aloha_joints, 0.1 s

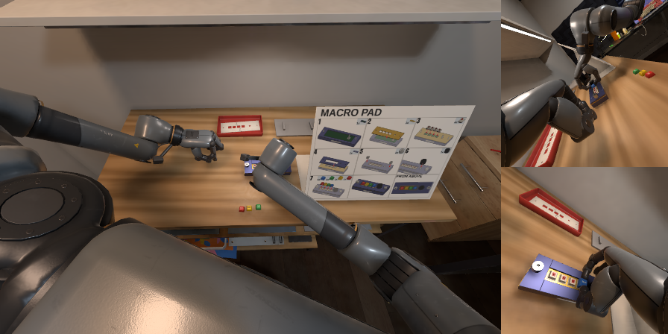R joints 34 11 -63 96 1 -83 66, 510 101 28, 0 0 -100, 99 14 0, 5, tips 18 30 108, 25 58 109, 6 45 64, -14 43 56. L joints 69 97 -122 112 27 36 31, 450 287 58, 19 -36 -91, -43 81 -41, 0, tips 34 -48 86, 23 -37 119, 6 -44 75, -13 -40 67. Torso joints 634. Head 22 56. Camera 116 27 597, 52 21 -83, 37 -93 0
[1.201, 1.699, -2.132, 1.951, 0.470, 0.627, 0.542, 0.00, 0.034, -0.048, 0.086, 0.023, -0.037, 0.119, 0.006, -0.044, 0.075, -0.013, -0.040, 0.067, 0.595, 0.197, -1.102, 1.671, 0.022, -1.441, 1.159, 0.05, 0.018, 0.030, 0.108, 0.025, 0.058, 0.109, 0.006, 0.045, 0.064, -0.014, 0.043, 0.056, 0.634, 0.382, 0.978]

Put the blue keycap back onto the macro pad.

[1.200, 1.698, -2.132, 1.951, 0.470, 0.627, 0.542, 0.00, 0.026, -0.046, 0.082, 0.024, -0.047, 0.124, 0.006, -0.044, 0.075, -0.013, -0.040, 0.067, 0.596, 0.196, -1.102, 1.672, 0.022, -1.442, 1.159, 0.07, 0.018, 0.029, 0.108, 0.025, 0.060, 0.110, 0.006, 0.045, 0.064, -0.013, 0.043, 0.056, 0.634, 0.382, 0.978]
